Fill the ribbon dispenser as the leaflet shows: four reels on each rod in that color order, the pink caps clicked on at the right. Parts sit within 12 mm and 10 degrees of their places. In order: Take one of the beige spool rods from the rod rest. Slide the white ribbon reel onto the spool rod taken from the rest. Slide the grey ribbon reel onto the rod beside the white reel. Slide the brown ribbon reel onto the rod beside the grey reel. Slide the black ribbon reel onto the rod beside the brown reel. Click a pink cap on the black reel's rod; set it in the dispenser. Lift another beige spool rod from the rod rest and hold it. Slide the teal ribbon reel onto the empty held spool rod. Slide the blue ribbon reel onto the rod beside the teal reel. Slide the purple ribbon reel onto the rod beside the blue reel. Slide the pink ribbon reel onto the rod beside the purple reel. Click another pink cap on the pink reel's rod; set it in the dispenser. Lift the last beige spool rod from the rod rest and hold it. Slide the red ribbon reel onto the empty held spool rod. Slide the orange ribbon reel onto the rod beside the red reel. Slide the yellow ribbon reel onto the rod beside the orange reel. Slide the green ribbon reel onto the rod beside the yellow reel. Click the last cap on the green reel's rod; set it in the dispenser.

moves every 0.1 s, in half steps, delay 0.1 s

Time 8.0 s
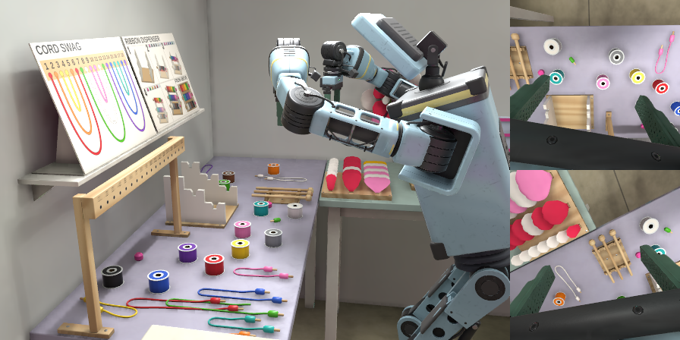C516 R568575710499600500457499410110e634556738 L523569635500600500457500410110e530549563

B567492499
B565492499
B562492499
B557492499
B553493499
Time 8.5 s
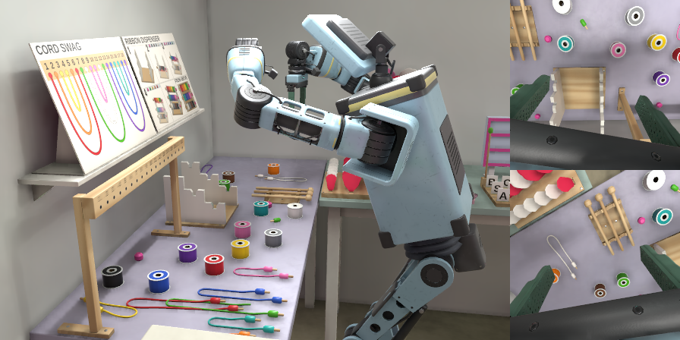C516 R538575729499600500457499410110e604556758 L493569655500600500456500410110e499549583

B548494499
B542495499
B536496499
B530496499
B523497499
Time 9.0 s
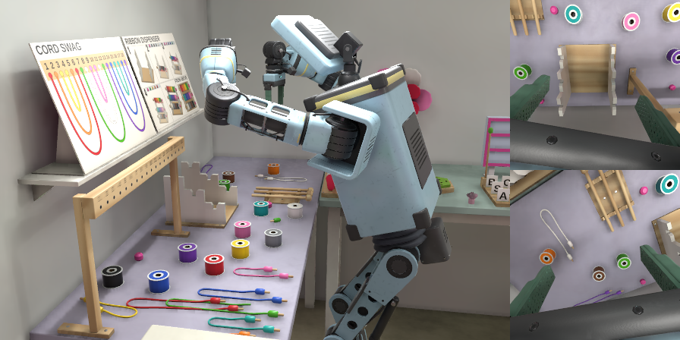C516 R519575743499600500456499410110e583556772 L473569668500600500456500410110e477549597

B516498500
B509499500
hold
hold
hold
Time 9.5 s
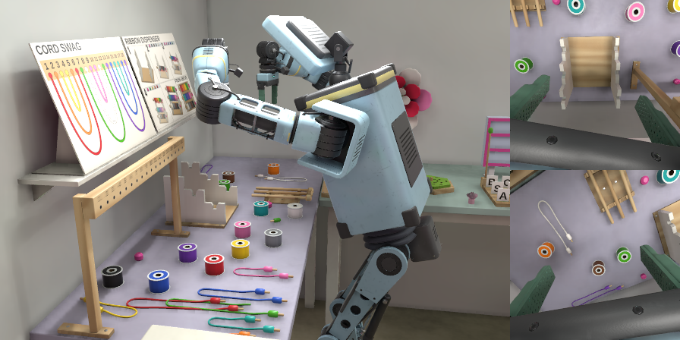C516 R514575746499600500456499410110e577556776 L468569671500600500456500410110e471549602

hold
hold
hold
hold
hold
